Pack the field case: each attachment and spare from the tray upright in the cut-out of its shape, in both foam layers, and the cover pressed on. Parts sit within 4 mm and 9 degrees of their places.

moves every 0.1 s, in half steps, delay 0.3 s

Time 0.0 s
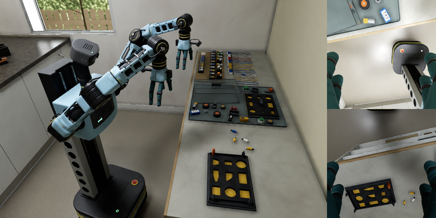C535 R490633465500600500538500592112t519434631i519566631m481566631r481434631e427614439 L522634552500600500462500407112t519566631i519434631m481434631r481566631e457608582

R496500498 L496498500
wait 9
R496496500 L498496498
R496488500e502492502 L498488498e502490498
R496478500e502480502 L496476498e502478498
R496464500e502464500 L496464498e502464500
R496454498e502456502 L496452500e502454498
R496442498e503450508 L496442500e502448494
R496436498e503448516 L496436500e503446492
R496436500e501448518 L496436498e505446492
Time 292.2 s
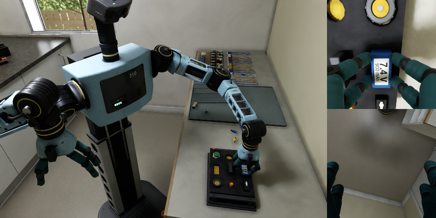C535 R433613346500600500599500515112t519434631i519566631m481566631r481434631e365591355 L577699415500600500599501483022t519519630i519481631m481481631r481519631e555628487

hold
Lt500493498i500512496m500511496r500489496
Lt500500499i500499500m500499500r500499500
Lt500502500i500498500m500498500r500502500
Lt500503500i500497500m500497500r500503500
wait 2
Lt500501500i500499500m500498500
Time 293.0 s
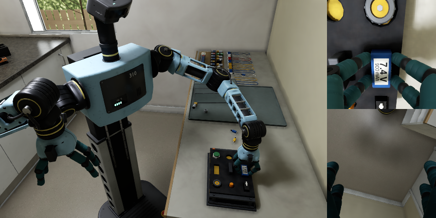C535 R433613346500600500599500515112t519434631i519566631m481566631r481434631e365591355 L577700415500600500599500483026t519520630i519479631m481479631r481521631e555628487

Lt500501500r500501500
Lt500501500i500499500
Lt500501500
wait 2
L498486502
L498470502
L499450508
L503440518
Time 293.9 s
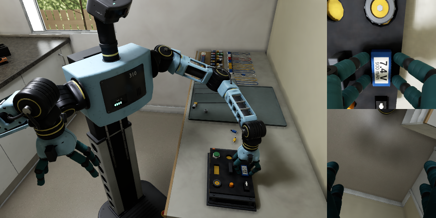C535 R433613346500600500599500515112t519434631i519566631m481566631r481434631e365591355 L577700415500600500599500483031t519524631i519476631m481476631r481523631e555628487

L503446546
L505462578
L507480607
L510492625
L509500631
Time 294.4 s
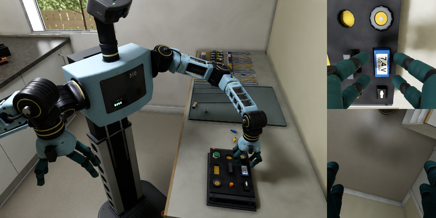C535 R433614345500600500599500515112t519434631i519566631m481566631r481434631e365591355 L577689419500600500599500483031t519524631i519476631m481476631r481523631e557624491

L509504633
L510504629
L510504627
L510502625
L508502625
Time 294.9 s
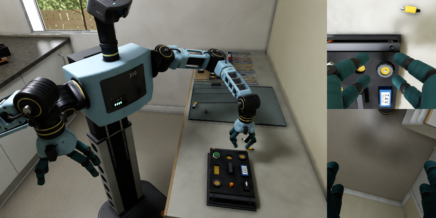C535 R433613346500600500599500515112t519434631i519566631m481566631r481434631e365591355 L579688446500600500599500483031t519524631i519476631m481476631r481523631e555617514

L506504625500500500500
L504506625
L500504626
L496502626
L486502625
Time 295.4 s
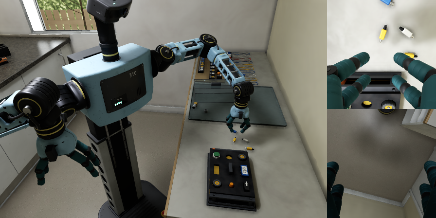C535 R433613346500600500599500515112t519434631i519566631m481566631r481434631e365591355 L581689473500600500599500483031t519524631i519476631m481476631r481523631e546605533

L478502621
L468502620
L460504618e446448529
L446504615502502500500
L435506606
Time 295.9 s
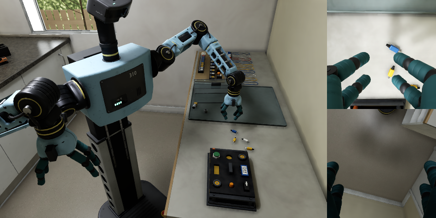C535 R433613346500600500599500515112t519434631i519566631m481566631r481434631e365591355 L580690498500600499599500483031t519524631i519476631m481476631r481523631e536591543

L425508599
L422510593e445462514
L424512589
L432516582500502500500
L450532565
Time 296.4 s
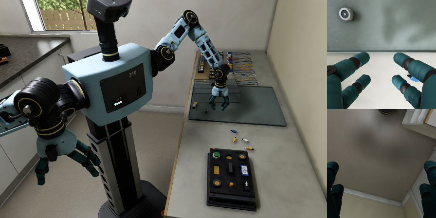C535 R433613346500600500599500515112t519434631i519566631m481566631r481434631e365591355 L566692524501600500598499482031t519524631i519476631m481476631r481523631e524579548

L465548544
L482554523
L491550509
L496538504
L498526502
